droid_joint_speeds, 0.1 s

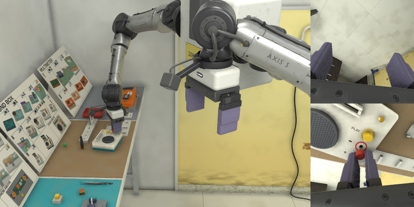R joints 37 76 -93 114 50 -49 57, 255 -416 59, -3 0 -100, -5 -100 0, 13. L joints 75 81 -48 119 102 -115 39, 367 441 531, 0 0 -100, 0 -100 0, 94. Torso joints 500. Base. Camera 737 947 847, -40 -81 -42, -89 46 -2

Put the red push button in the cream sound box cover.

[-0.05, 0.03, 0.00, -0.03, -0.11, 0.17, 0.05, 0.89, 0.00, 0.00, 0.00, 0.00, 0.00, 0.00, 0.00, 0.00, 0.000, 0.000, 0.000, 0.00]
